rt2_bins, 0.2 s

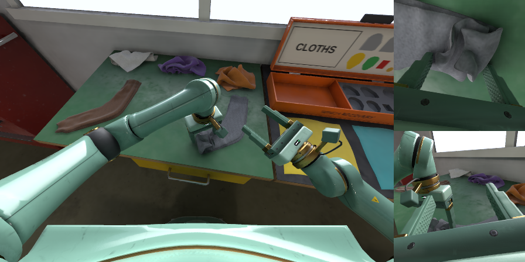R 409 -167 964, 73 68 6, 67 -73 12, 79. L 446 -26 820, 3 -6 -100, -39 92 -7, 79. Base. Head 0 57. Camera 169 0 1280, 54 0 -84, 0 -100 0

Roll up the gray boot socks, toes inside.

0 128 128 128 128 128 128 71 127 129 128 125 127 128 116 128 128 128 128 128
